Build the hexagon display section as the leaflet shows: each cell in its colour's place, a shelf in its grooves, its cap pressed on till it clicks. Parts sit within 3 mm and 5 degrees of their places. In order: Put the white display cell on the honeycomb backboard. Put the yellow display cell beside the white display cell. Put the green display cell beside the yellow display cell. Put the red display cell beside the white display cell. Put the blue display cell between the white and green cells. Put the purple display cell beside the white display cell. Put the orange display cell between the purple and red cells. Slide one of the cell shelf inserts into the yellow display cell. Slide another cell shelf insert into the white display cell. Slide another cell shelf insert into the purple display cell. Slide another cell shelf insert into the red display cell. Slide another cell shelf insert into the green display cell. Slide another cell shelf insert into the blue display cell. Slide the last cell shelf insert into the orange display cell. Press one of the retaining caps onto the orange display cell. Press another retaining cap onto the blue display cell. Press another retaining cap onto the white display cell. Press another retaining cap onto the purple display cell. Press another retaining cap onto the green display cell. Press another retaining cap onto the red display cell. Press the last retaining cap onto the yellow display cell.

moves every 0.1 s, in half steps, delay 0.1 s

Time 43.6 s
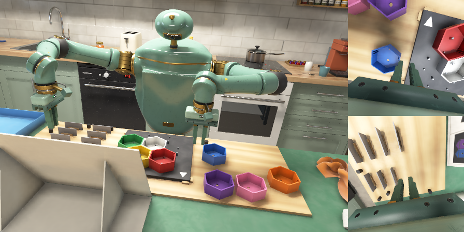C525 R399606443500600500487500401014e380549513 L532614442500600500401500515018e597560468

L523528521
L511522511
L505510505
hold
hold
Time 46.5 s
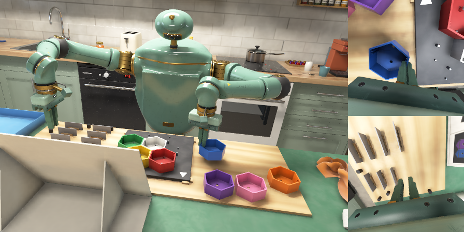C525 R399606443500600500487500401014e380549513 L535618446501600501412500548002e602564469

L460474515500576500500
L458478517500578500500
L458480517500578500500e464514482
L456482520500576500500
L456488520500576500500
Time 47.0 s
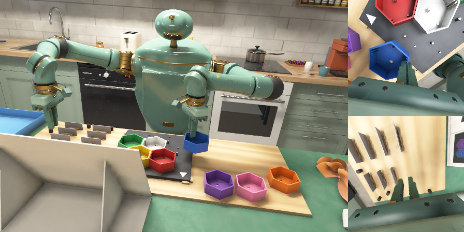C525 R399606443500600500487500401014e380549513 L524611450500600500467500594002e594565465

L454488520500576500500
L454490520500576500500
L454492520500576500500e450524486
L454494520500576500500
L454498520500576500500
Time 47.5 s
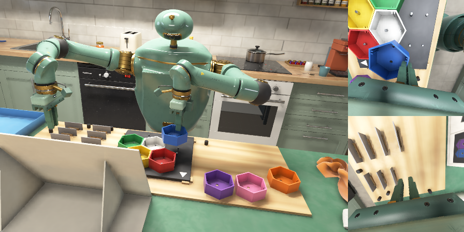C525 R399606443500600500487500401014e380549513 L512608455500600500539499592002e581569461

L454498520500576502500
L454500520500578502500
L456504520500578500500e455510498
L458506517498574500500e460504499
L466506514498568502500e470506500
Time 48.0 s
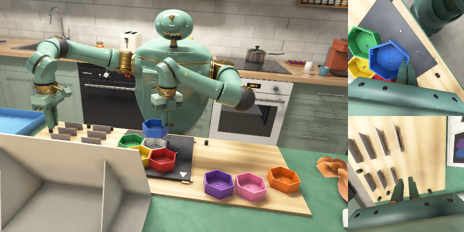C525 R399606443500600500487500401014e380548513 L499608460501600501591499541002e567574459

L475510511500560502500e478510499
L485512508500548500500e484514500
L491510505500536500500e490514501
L495504505500520502500e496506500
hold
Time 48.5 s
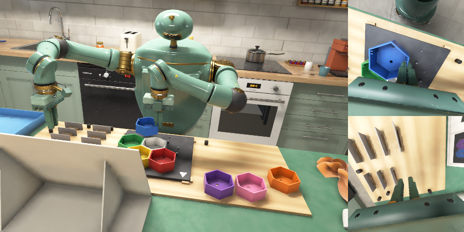C525 R399606443500600500487500401014e380549513 L493611463500600501600500491002e561577459

L502500500500500500500
hold
hold
hold
L500506502
L500514502
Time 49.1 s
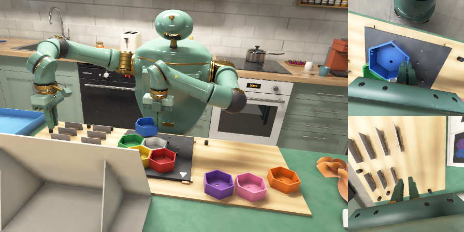C525 R399606443500600500487500401014e380549513 L492611463500600501599500488002e561577459

L500522500
L500526498
L500526498
L500522498
L500518500
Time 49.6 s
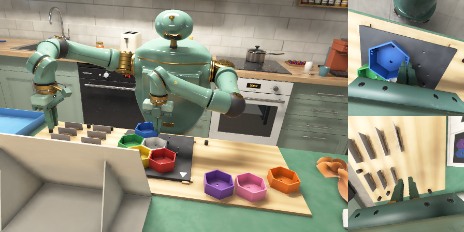C525 R399606443500600500487500401014e380549513 L492618462500600501599500488002e561582460

L502518502
L500514502
L500510500
hold
hold
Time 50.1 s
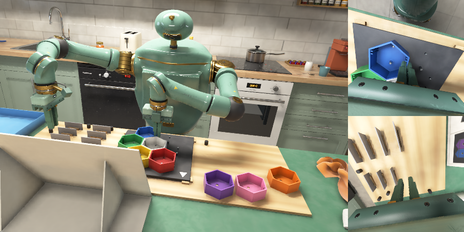C525 R399606443500600500487500401014e380549513 L492622462500600500599500488002e562586460

hold
L500502502500500500516
hold
hold
hold
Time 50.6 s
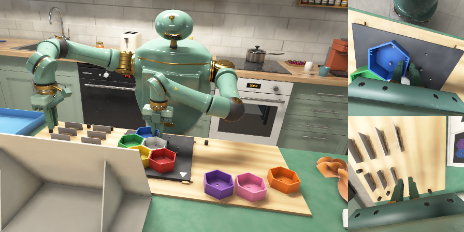C525 R399606443500600500487500401014e380549513 L492622462500600500599500488018e562586460

L500494500
L500486500
L500476502
L500468502
L509466493500492500500e506474497
L522468479500478500500
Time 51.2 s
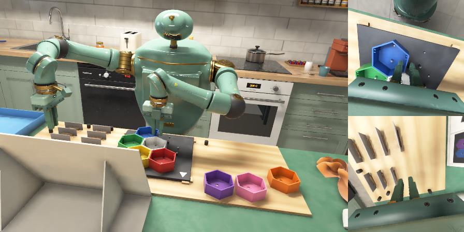C525 R399606443500600500487500401014e380549513 L492618462500600500599500488018e561582460

L537474461500462500500
L552482445500446500500
L559488436500436500500
L560492434500430500500e553484505
L561496436500426500500e547486506
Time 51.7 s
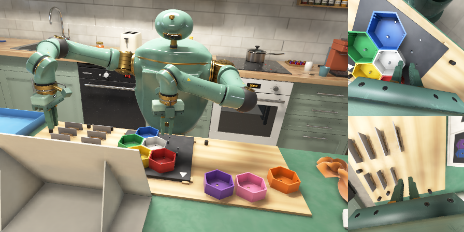C525 R399606443500600500487500401014e380549513 L503612450500600500596500528018e572574460

L561496436500424500500e543484507
L560498434498426498500
L561502436498426498500
L561504436500424500500
L561506436500424500500
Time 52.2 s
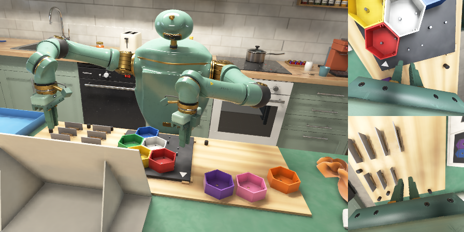C525 R399606443500600500487500401014e380549513 L519612432500600500554500584018e583570461

L559508436498426500500
L557512438498426500500
L552514447500430500500
L541514459500436498500
L529518470498446498500
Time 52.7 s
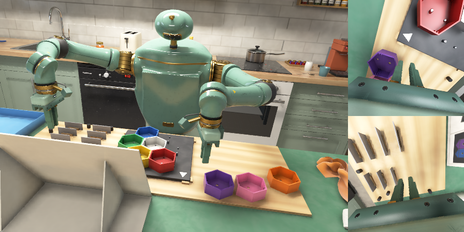C525 R399606443500600500487500401014e380549513 L535615415499600501486499599018e588568463

L518520482498458500500
L509516491500474500500
hold
L500500500498498500500
hold
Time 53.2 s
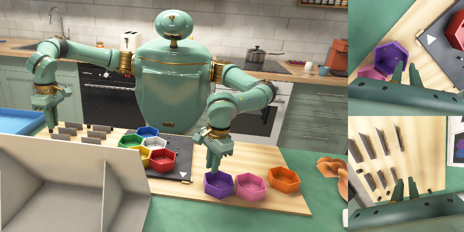C525 R399606443500600500487500401014e380549513 L539619410500600501454499589018e588569463

hold
L500508502
L500518502
L500522502
L500518502
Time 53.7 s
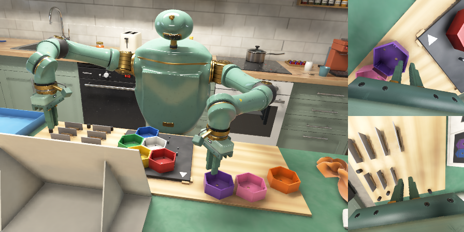C525 R399606443500600500487500401014e380549513 L539621410500600500454500589018e588570463

L500512502
L500510502
hold
hold
hold
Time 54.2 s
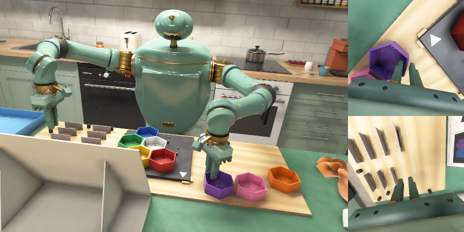C525 R399606443500600500487500401014e380549513 L539625410500600500454500589018e588572463

L500498500500500500482
hold
hold
hold
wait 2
L500492502
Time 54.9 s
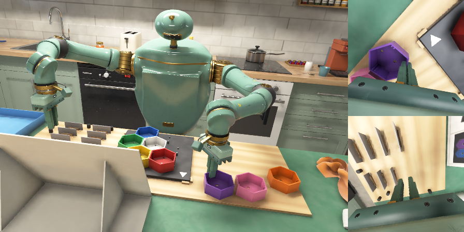C525 R399606443500600500487500401014e380549513 L539625410500600500454500589002e588572463

L500486502500502500500
L498480502500516500500
L499476504500530500500
L495472509500544498500
L490468515500556498500
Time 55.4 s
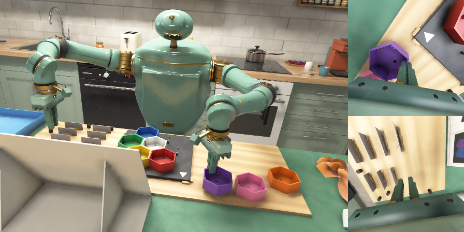C525 R399606443500600500487500401014e380549513 L539620411500600500468500595002e588571463

L483466522500566500500
L479466529500570500500
L476470533500572500500
L474476537500572500500
L472480538500572500500
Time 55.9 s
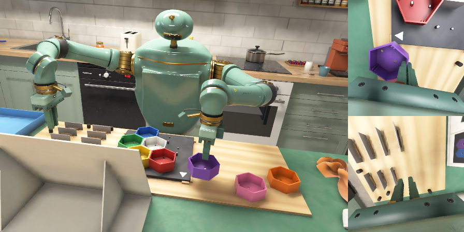C525 R399606443500600500487500401014e380549513 L534612418500600500532500595002e588569463

L473482540502572500500
L471486540502572500500
L471488540500572500500e490516497
L471490540500572500500e488520498
L473492540500572500500
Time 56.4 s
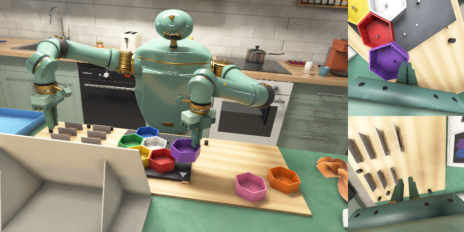C525 R399606443500600500487500401014e380549513 L526608428500600500586500552002e587571462

L471494542500572500500
L469494542500572500500
L471496542502572500500e485502496
L471498540502574500500e487494496
L471500540500574500500e487494496
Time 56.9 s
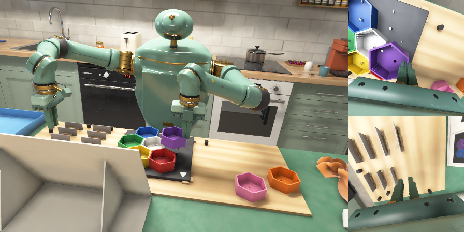C525 R399606443500600500487500401014e380548513 L518607439500600500599500485002e583574462

L471502542500572500500e483496496
L471504540500572500500e484504498
L472506538502570502500e484506498
L480510531502564502500e486512498
L485512524500558500500e488514498
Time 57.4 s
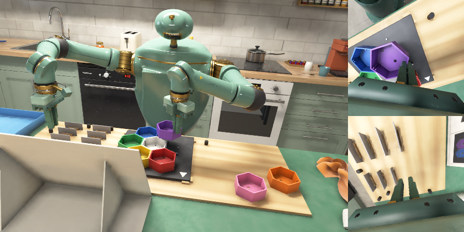C525 R399606443500600500487500401014e380548513 L510608450500600501567501425002e579574461

L490512515500546500500e494508499
L495510509502534500500
L499506504500518500500
L500502502500506502500
hold
